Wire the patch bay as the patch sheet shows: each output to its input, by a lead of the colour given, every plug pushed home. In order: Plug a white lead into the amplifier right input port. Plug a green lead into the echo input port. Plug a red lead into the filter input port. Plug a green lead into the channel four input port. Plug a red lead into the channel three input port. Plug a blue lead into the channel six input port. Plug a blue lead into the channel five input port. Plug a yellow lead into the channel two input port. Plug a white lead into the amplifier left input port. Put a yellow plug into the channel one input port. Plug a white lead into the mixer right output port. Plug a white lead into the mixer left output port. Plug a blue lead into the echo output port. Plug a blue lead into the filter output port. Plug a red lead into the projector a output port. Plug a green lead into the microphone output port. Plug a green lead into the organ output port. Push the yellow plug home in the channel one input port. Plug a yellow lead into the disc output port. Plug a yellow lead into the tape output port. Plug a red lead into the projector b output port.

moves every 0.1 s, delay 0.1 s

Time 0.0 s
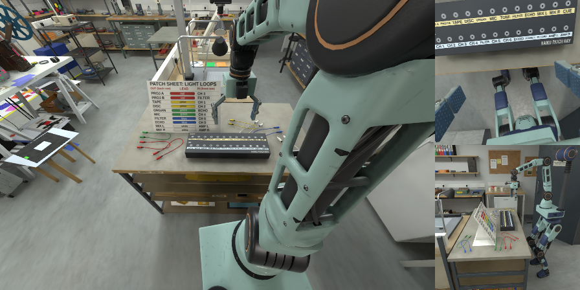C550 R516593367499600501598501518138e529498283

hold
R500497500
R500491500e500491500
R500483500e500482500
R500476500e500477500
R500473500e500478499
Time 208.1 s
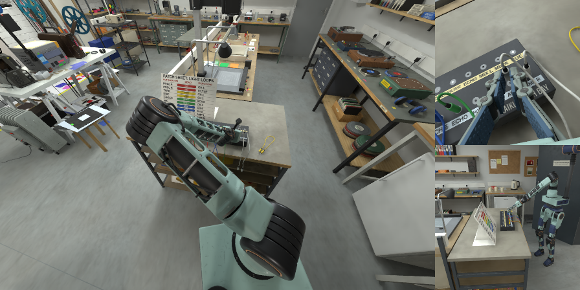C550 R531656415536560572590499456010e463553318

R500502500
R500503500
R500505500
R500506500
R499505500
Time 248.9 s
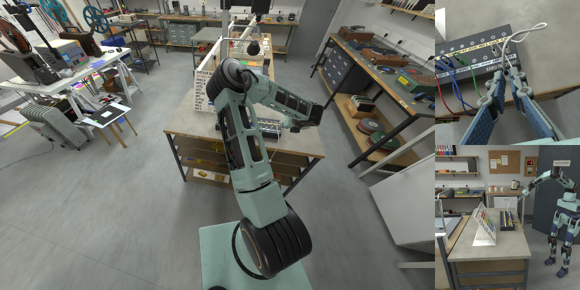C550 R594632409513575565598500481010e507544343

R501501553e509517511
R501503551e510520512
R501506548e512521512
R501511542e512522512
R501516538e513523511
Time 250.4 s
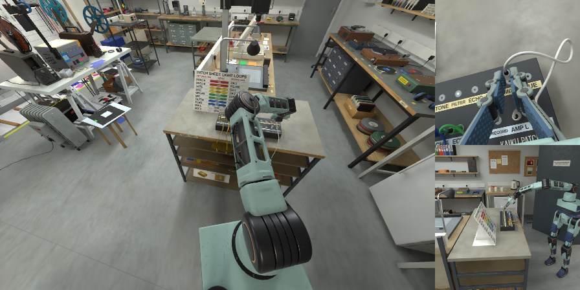C550 R596655450513575565598499481010e521571355

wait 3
R499500500499500499500
R499501500498500498500
hold
R499501500
hold
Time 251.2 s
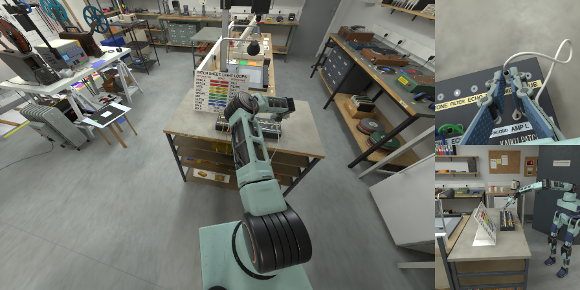C550 R595656450515576564598497481010e520571355

hold
R500502500
R500504500
R500506500
R500506500
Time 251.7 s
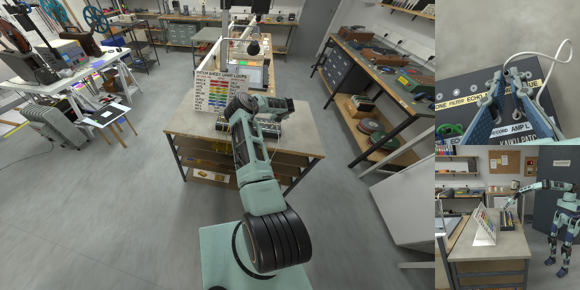C550 R595657450515576564598497481010e520572355

R500504500
hold
hold
R500507500
R500512500
R500515500
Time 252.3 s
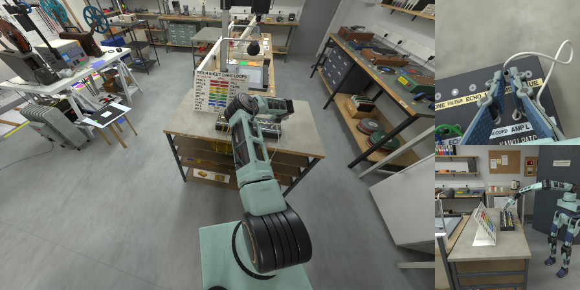C549 R595659450515575564598497480010e520573356

R500516499
R500515500
hold
hold
R500506500
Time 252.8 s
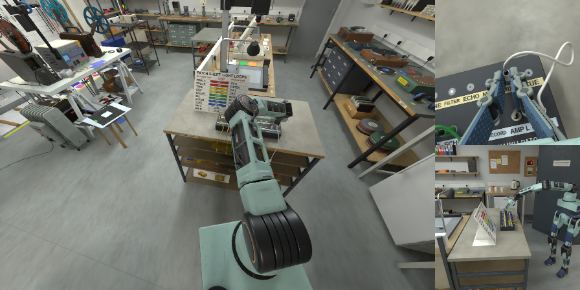C549 R595660451515574565598497480010e521574356

R500501500e499501500
R500500500
R500500500499500500514
R500500500500500500511
hold
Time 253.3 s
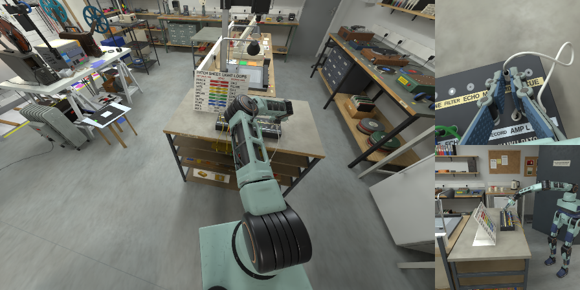C550 R595660450515576564598497480013e520574356

hold
R500498499
R499491493
R497482486
R494473478
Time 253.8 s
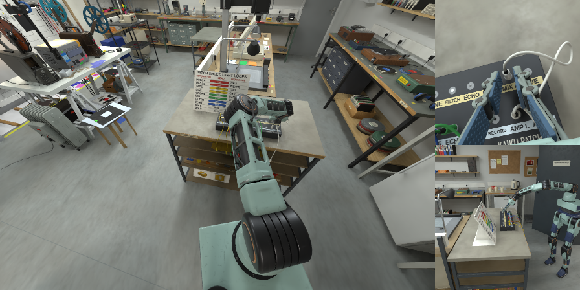C550 R595658448515575564598497480021e518570354

R493468472e480471490
R492464467e478468487
R491462463e479465484
R490461462e480463481
R490460462e482463479
